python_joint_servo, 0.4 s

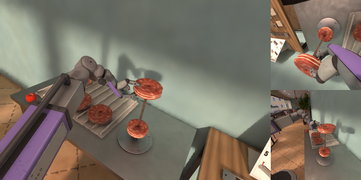R joints -38 103 94 -56 -77 -113, 671 232 351, 87 -47 14, 13 -7 -99, 26, tips 17 33 120, 24 74 123, 6 74 122, -8 29 64, -17 31 57. Torso joints 581. Base. Camera 229 -139 725, 63 54 -56, 73 -66 17
arm.servo_j([-0.667, 1.805, 0.094, -0.970, -1.341, -1.980])
arm.gripper.move(0.026)
arm.move_thumb(0.017, 0.033, 0.120)
arm.move_index(0.024, 0.074, 0.123)
arm.move_middle(0.006, 0.074, 0.122)
arm.move_ring(-0.008, 0.029, 0.064)
arm.move_little(-0.017, 0.031, 0.057)
torso.move(0.581)
base.move(0.000, 0.000, 0.000)

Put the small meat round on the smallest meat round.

arm.servo_j([-0.657, 1.785, 0.089, -0.972, -1.328, -1.980])
arm.gripper.move(0.011)
arm.move_thumb(0.021, 0.062, 0.103)
arm.move_index(0.021, 0.052, 0.118)
arm.move_middle(0.005, 0.058, 0.116)
arm.move_ring(-0.008, 0.029, 0.063)
arm.move_little(-0.016, 0.031, 0.058)
